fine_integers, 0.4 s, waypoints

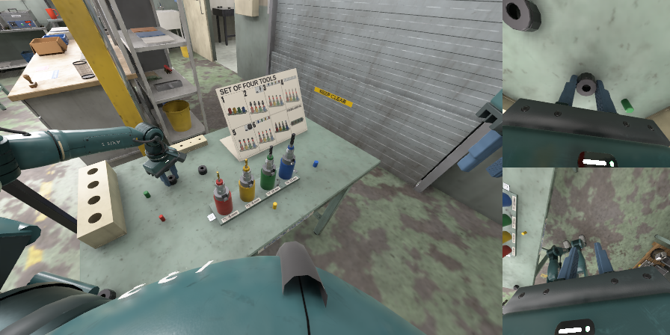R 393 -323 1104, 0 -1 -100, -12 -99 1, 31. L 476 408 795, 0 0 -100, -97 24 0, 33. Base. Head 12 46. Camera 108 17 1315, 68 14 -72, 21 -98 0
39333,-32270,110370,31307,-1876,-44,3071,47567,40829,79515,-19310,24774,51,3331,0,0,0,2080,8011

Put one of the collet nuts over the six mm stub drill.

39335,-32271,110368,31307,-1876,-44,3071,44565,32204,90725,-19304,24767,-90,2446,4,-5,0,2064,7995
